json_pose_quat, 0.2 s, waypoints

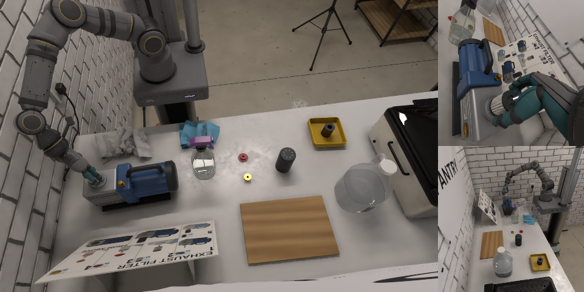R 491 -214 193, -1 1 -100, 75 66 0, 63, tips 12 1 105, 18 77 106, 4 77 105. Base. Camera 882 142 923, -51 6 -86, 14 99 -2
{"arm": {"position": [0.491, -0.214, 0.193], "rotation": [0.006, -0.411, -0.912, 0.000], "gripper": 0.063, "thumb": [0.012, 0.001, 0.105], "index": [0.018, 0.077, 0.106], "middle": [0.004, 0.077, 0.105]}, "base": [0.000, 0.000, 0.000]}

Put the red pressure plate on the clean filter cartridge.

{"arm": {"position": [0.490, -0.213, 0.236], "rotation": [0.006, -0.450, -0.893, -0.001], "gripper": 0.064, "thumb": [0.013, 0.001, 0.105], "index": [0.018, 0.078, 0.106]}}
